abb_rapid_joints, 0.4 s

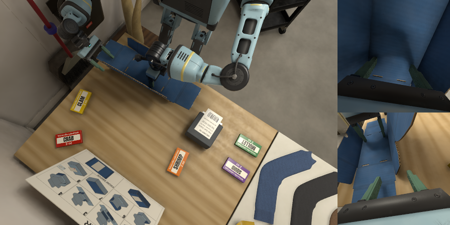R joints 26 37 -17 98 86 -78 -73, 410 -207 833, 2 77 -64, 100 -2 1, 70. L joints 81 20 -97 107 62 -82 -1, 348 34 815, 0 0 -100, -100 2 0, 88. Torso joints 480. Base. Camera 742 265 1766, -27 -10 -96, -48 88 4
T_ROB_R: MoveAbsJ [26.0,37.4,-17.2,98.1,86.1,-78.4,-73.0], vmax, fine, tool0;
T_ROB_R: g_MoveTo 69.8;
T_ROB_L: MoveAbsJ [80.7,19.9,-97.5,106.8,62.0,-82.3,-0.5], vmax, fine, tool0;
T_ROB_L: g_MoveTo 88.3;
Set_torso [480.0];
Set_base [0.0,0.0,0.0];

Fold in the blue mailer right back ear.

T_ROB_R: MoveAbsJ [26.2,35.9,-18.7,99.6,84.1,-77.4,-70.7], vmax, fine, tool0;
T_ROB_L: MoveAbsJ [80.1,19.7,-97.8,106.1,61.3,-81.6,-0.9], vmax, fine, tool0;
T_ROB_L: g_MoveTo 88.4;
Set_base [0.1,0.0,0.0];
